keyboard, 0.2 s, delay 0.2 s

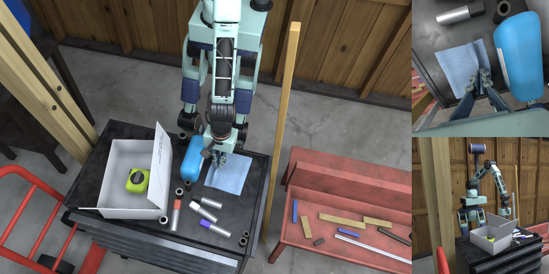R 37 951 543, 0 100 -1, -94 0 34, 2. Camera 984, -1 82 57, 100 1 0

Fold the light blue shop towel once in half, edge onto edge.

> z24
